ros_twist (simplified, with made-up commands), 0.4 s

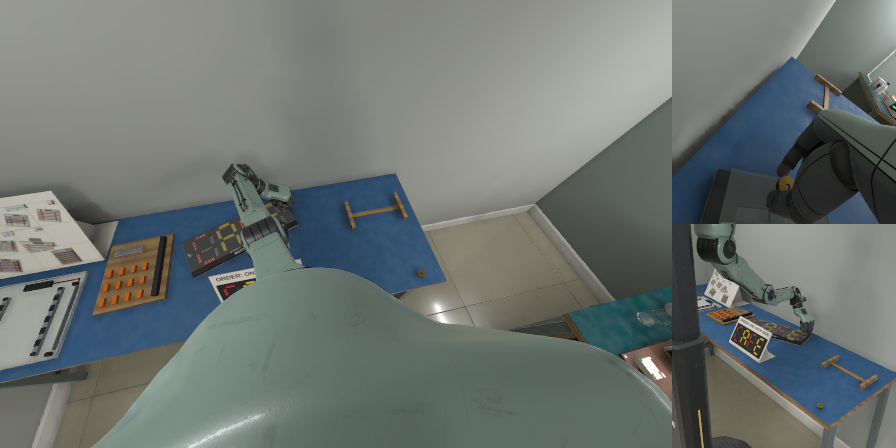R 724 52 49, 3 1 -100, -8 -100 -1, 10, tips 19 35 149, 21 74 151, 8 53 90, -13 48 80. Base. Camera 95 -18 863, 50 -14 -86, -26 -96 0

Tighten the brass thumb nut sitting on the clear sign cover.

twist: {linear: {x: 0.000, y: 0.000, z: 0.000}, angular: {x: 0.00, y: 0.00, z: 0.00}}
gripper: {position: 0.000}
thumb: {thumb_x: 0.000, thumb_y: 0.015, thumb_z: 0.001}
index: {index_x: 0.000, index_y: 0.000, index_z: 0.000}
middle: {middle_x: 0.000, middle_y: 0.000, middle_z: 0.000}
ring: {ring_x: 0.000, ring_y: 0.000, ring_z: 0.000}
cmd_vel: {linear: {x: 0.000, y: 0.000}, angular: {z: 0.000}}
